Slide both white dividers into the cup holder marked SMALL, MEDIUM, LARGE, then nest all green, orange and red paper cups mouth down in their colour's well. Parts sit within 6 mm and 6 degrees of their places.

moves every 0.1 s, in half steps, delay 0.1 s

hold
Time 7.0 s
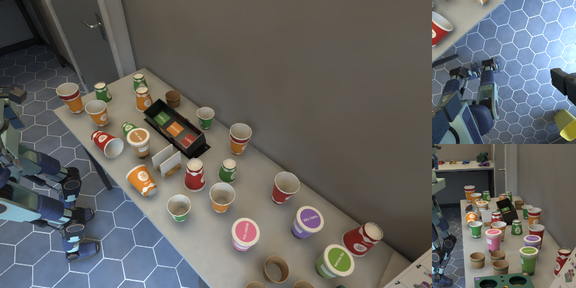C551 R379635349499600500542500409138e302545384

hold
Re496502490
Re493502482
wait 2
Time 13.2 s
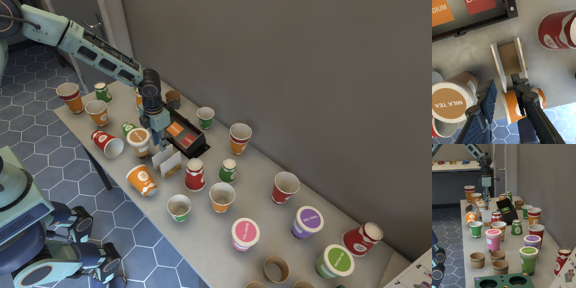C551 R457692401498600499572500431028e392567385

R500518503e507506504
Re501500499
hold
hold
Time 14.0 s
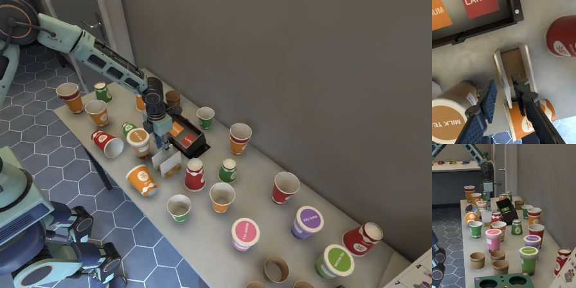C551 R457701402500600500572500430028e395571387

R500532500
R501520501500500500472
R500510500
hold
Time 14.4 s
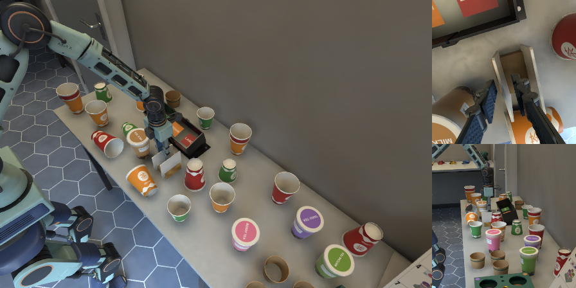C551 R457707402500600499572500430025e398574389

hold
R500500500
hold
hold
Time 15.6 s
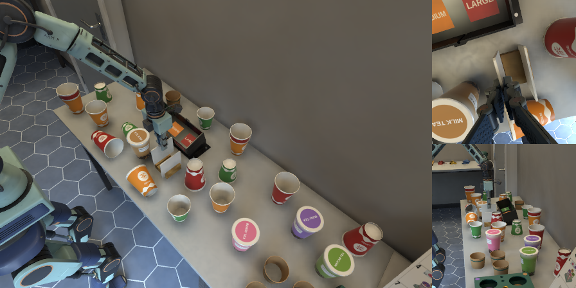C551 R457694403501600501572500430003e393568386

R491410544511498500500
R486420564513498501500
R484440584514498500500
R482462597517498500500
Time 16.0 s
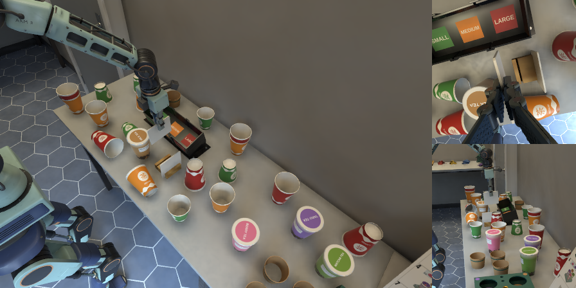C551 R455674416501599511573506432003e384560379

R481484604518498498500
R481502604518500498500
R484524598518500498500
R487542589518498498500
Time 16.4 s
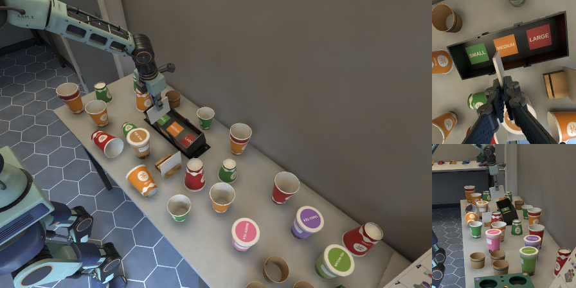C551 R452672436502598522573513433003e383561382

R493552562516498498500
R499552533513500498500
R503538514
R504524504
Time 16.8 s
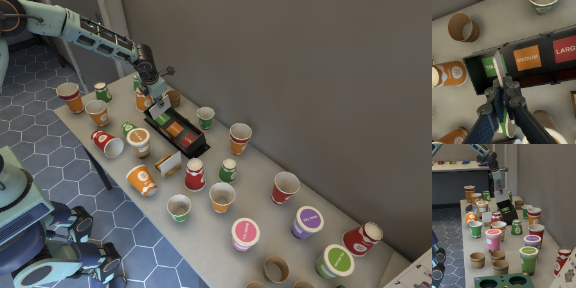C551 R451684448503595532574519435003e388566387

R503512500
hold
hold
hold
R500506503500498500500
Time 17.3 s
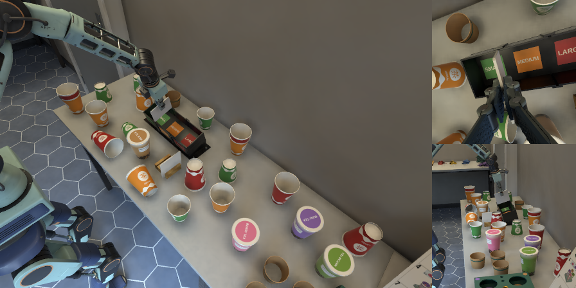C551 R451685448503595532574519435003e389567387

R500510503
R500512503
R501508501
R504504498
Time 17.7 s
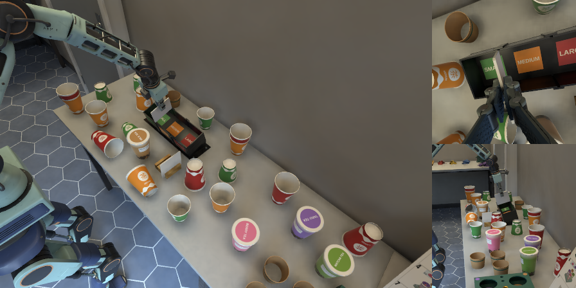C551 R451687449503595532574519436003e390568388

R504504498499500499500
R499504504493502493500
R490504510485506483500
R486506514483506481500
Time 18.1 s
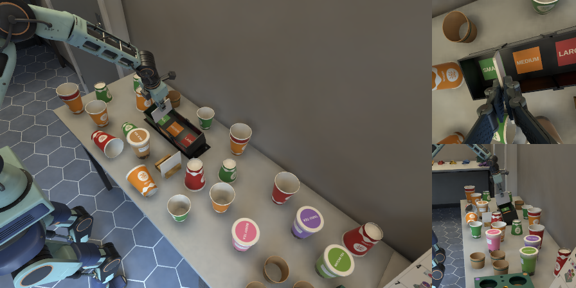C551 R451688449506596528574514435003e385569392

R486508514484506482500e442516544
R493504510490504490500e460514531
R496500504
hold
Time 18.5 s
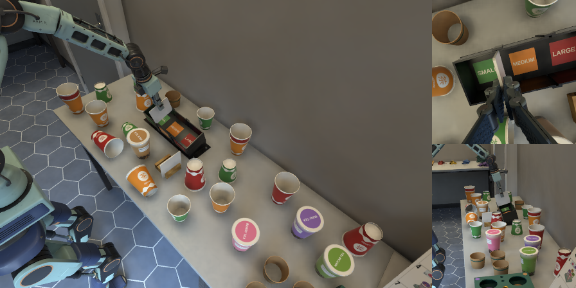C551 R449689452518597518573500431003e377571398

hold
R501512501
R504526504
R507538507
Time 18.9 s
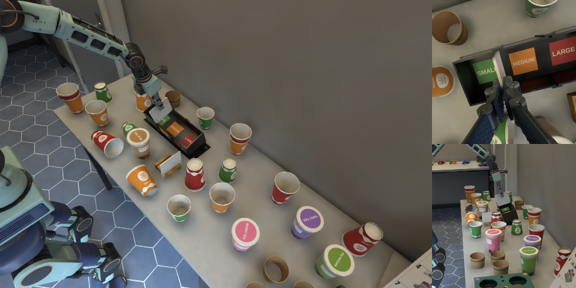C551 R449690452517597518573500431003e378572398

R509544508
R509544508
R507540507
R504526504
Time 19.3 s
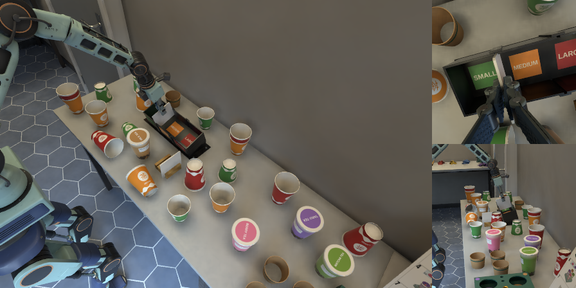C551 R451700454517597518573500431003e382578402

R503512503
R501504501
R501504501500500500518
R500504500
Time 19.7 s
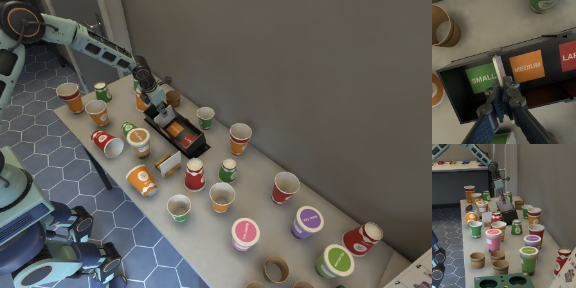C551 R451703454517597518573500431003e383579403

R500504500
hold
hold
hold
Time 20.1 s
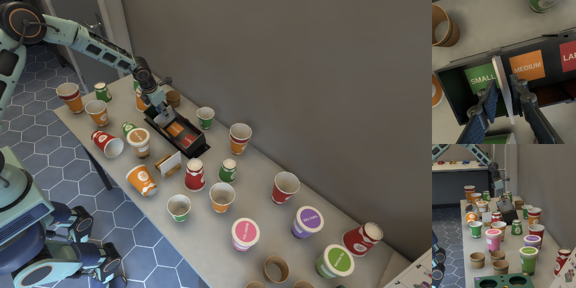C551 R452704454517597518573500431024e384580403

R497484497
R496468493
R494452483499500501500
R495444468496500504500
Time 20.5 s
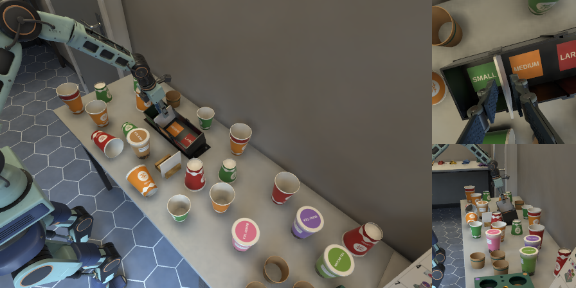C551 R451698453517597518573500431024e381576400

R508452439493502507500
R522470410492500509505
R531484395492500509500e522478466
R533490393492500509500
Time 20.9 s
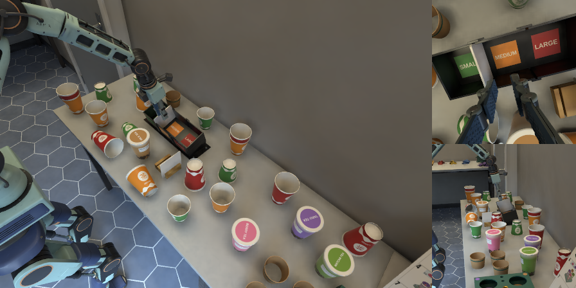C551 R454690435511598513572501431029e383569392

R530494396490500507500
R534496392490500507500
R534500392490500507500
R533504396490500507500
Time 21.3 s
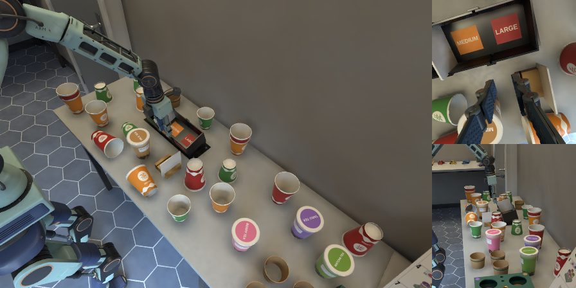C551 R461689411506600507572501431029e390566385

R530512402489500509503
R528520413490502510500
R517528447493502507500
R508530480494500503496
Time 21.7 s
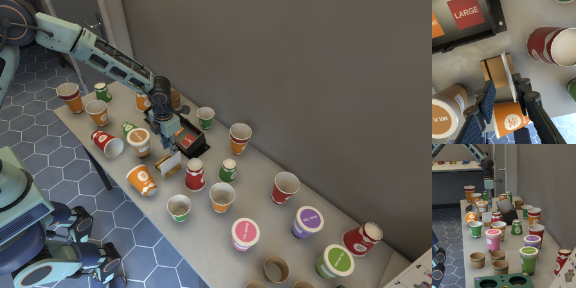C551 R466692394500600502572501430032e396567382

R501520499
hold
hold
hold
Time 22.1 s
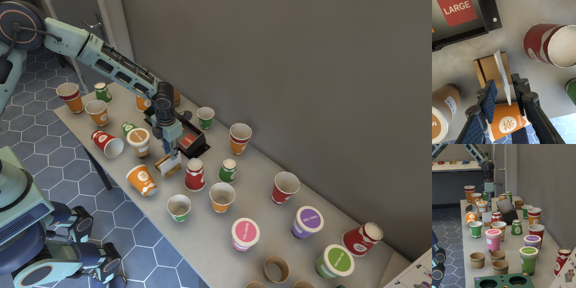C551 R466695393499600500572501431028e399570383

hold
R497520500
R497540500e512518514
R499550501e516524518
R500548503e517524514
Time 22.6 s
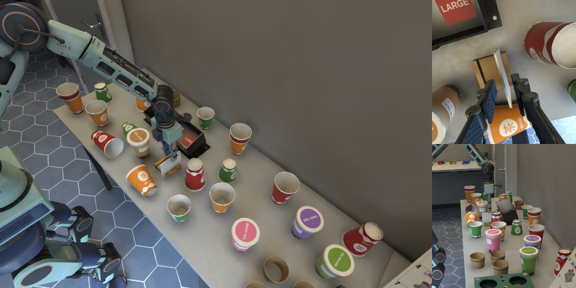C551 R466701393499600500572501431028e401574385

R500536500
R500520500501500499472
R500508500
R500504500500500500500
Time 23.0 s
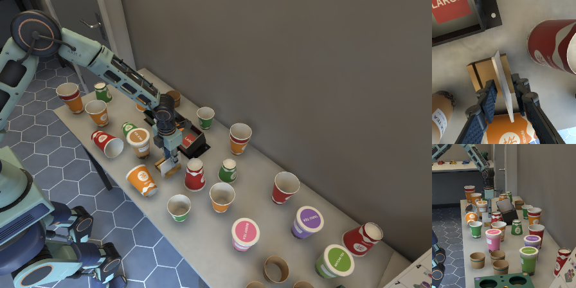C551 R466708394499600500572501431023e404576386

hold
hold
hold
hold
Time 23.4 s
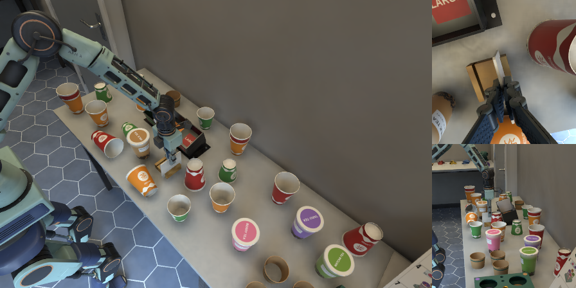C551 R466708394499600500572501431003e404576386

hold
R500488500
R500470500
R500440500503500500500
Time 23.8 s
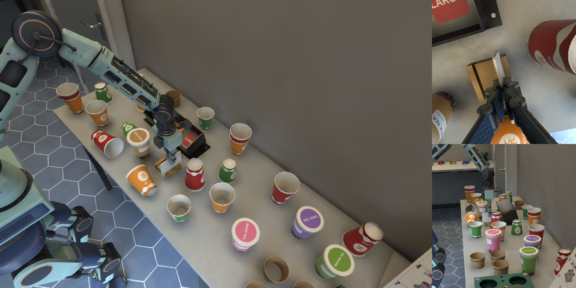C551 R466706394499600500572501431003e402575386

R500418506506500500500
R501410528516498498500
R503414555525498497500
R502432579532498498500
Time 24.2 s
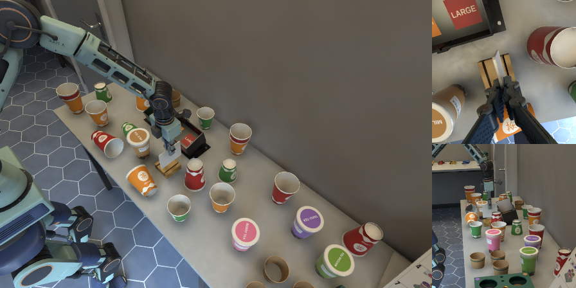C551 R466689398501600509573505431003e396565378

R502452599532496498500e494486480
R505474607527496498500e502502504
R505492605518498498500
R506510586511500497500
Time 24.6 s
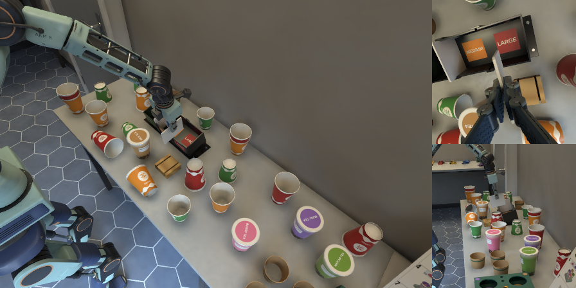C551 R467680419502596529574518435003e396565377

R507522562
R506524531
R506522511
hold
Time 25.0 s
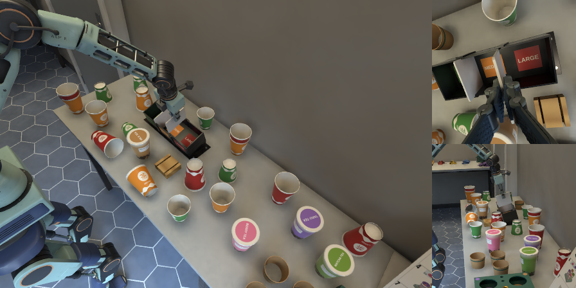C551 R469684430503595532574519436003e398568381

hold
R499500499
hold
R500502500
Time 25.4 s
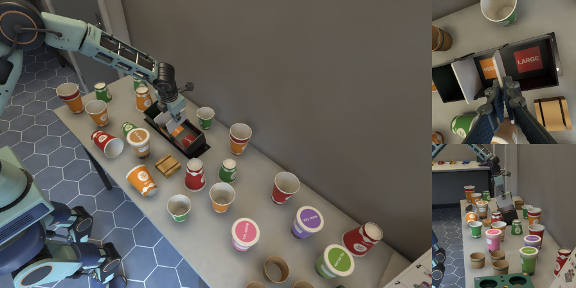C551 R469685430503595532574519436003e399569382

R500508503
R500514503500498503500
R500514503
R501510501
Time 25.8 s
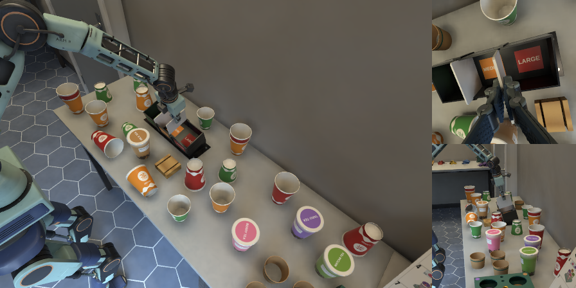C551 R469687431502595532575520436003e400570382

R503506500
R504504498499502499500
R499506504493504490500
R490506510485506483500
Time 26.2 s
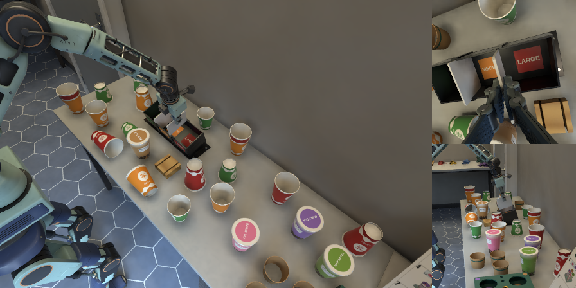C551 R470689431503595531574519436003e399571384

R485504513481506482500
R488506513483506483500
R492506509490504490500
hold
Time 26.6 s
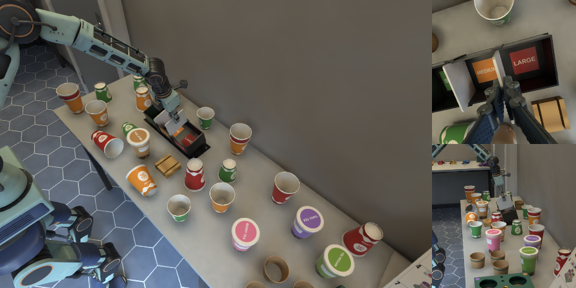C551 R467690434517597519573501431003e390571391

hold
hold
R501512501
R504524504
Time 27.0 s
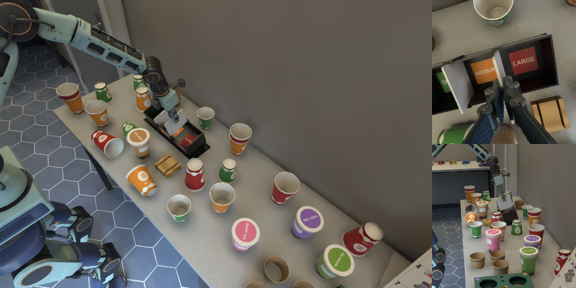C551 R467690434517597519573501431003e390571391

R506536508
R507544510500500500500
R509544508
R509540508
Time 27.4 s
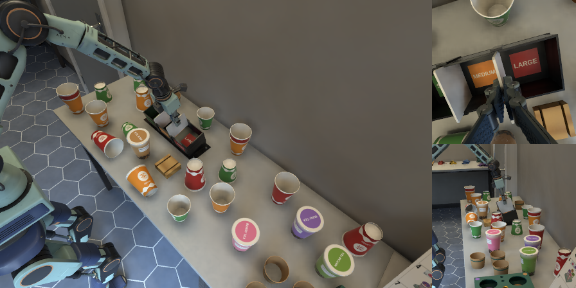C551 R469699435517597519573501431003e395576394

R506524506
R503512503
R501504501
R500504500500500500518
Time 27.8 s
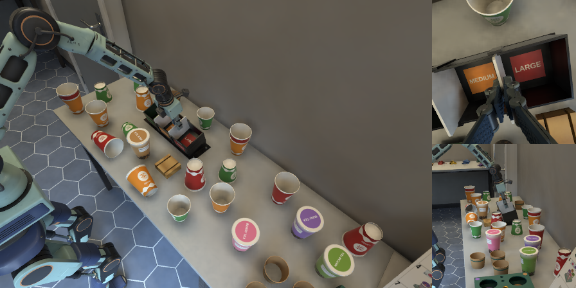C551 R470703436517597519573501431003e396579395

R500504500
hold
R500502500
hold
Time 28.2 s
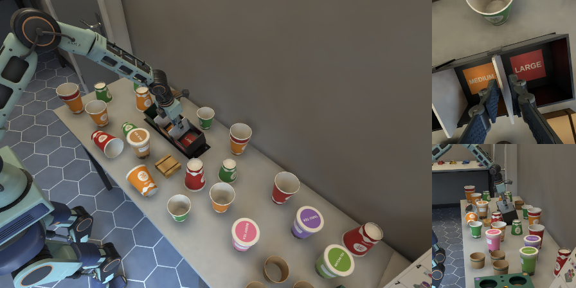C551 R470704437517597519573501431024e397579395

hold
hold
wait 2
R497484497
R494466492500498500500e481480493
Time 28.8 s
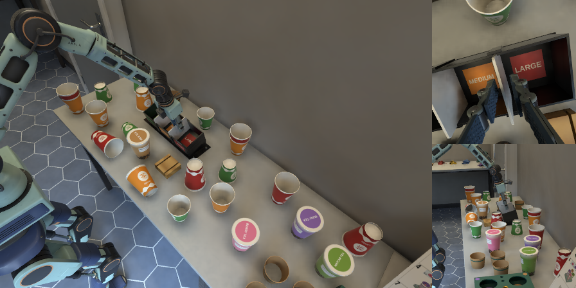C551 R469703436517597519573501431024e396578395

R493450485497492500500
R497444475494484500504
R509454459490476502500
R523470439487468502518
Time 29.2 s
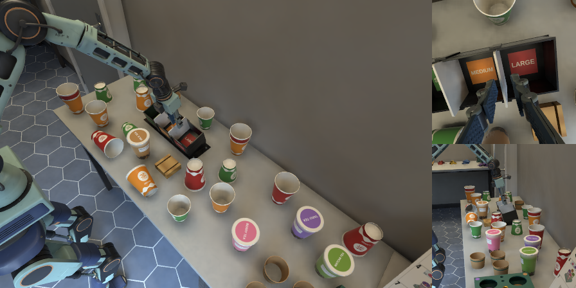C551 R469692431515597517580498440028e393572391

R532480426487464502500
R536482419487466502529
R539484413487466502500
R543488408487464502529
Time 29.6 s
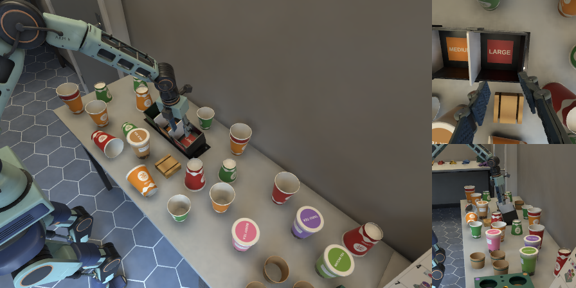C551 R476688413510599511593495464063e400570383

R546490408489464503500
R542494413490464504515e536510471
R540498414490464504500
R538502420490464504500
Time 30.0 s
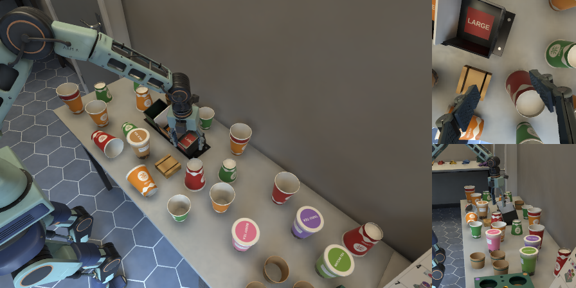C551 R486687393504600506600496491088e408572375

R532508434490464504500
R524514449492468503500
R513520471494478503500
R505520489496488502500
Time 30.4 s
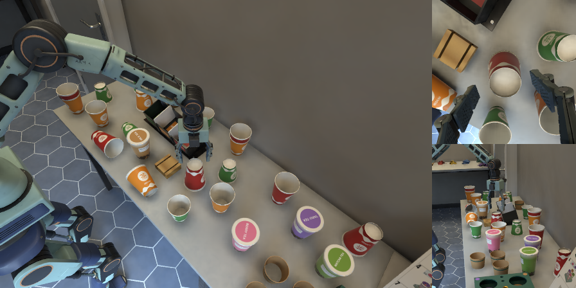C551 R491689382500600501599500515088e415576371

R500514500
R500504503
hold
hold
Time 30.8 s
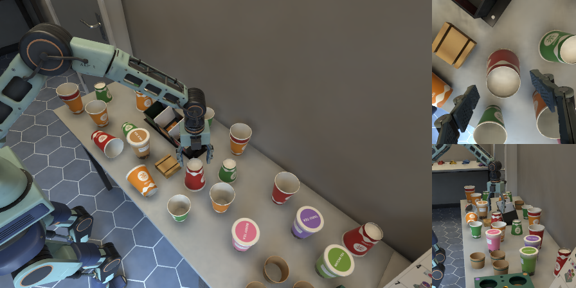C551 R491691382500600500599500517088e416577371

R499514501
R497530500
R497540500
R500540500
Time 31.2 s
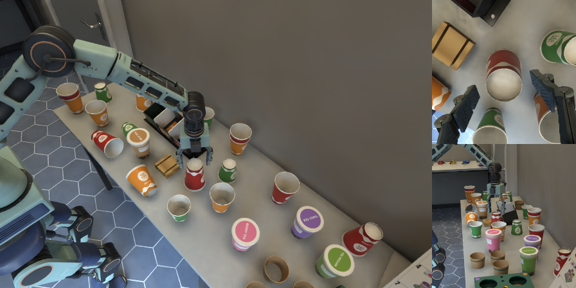C551 R491695382500600500599501516088e416578372

R500530500
R500518500500500500470
R500508500
R500506500
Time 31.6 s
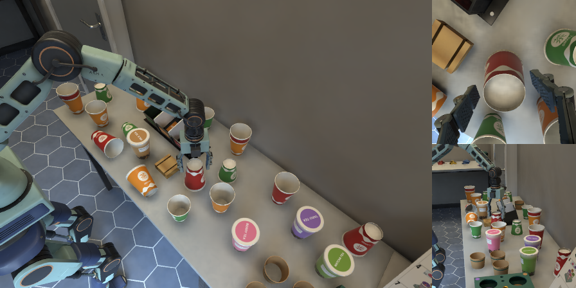C551 R491701382499600500599501516085e419581372

hold
hold
hold
hold
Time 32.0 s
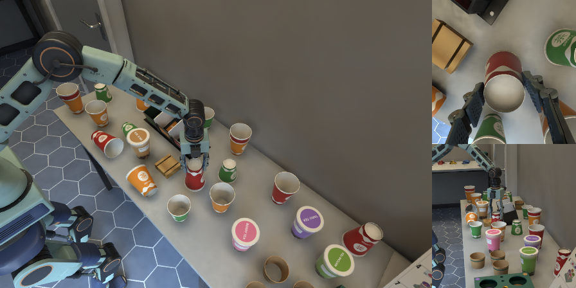C551 R491701382500600500599501516061e419581373

hold
hold
R500490500
R499474501501498499497
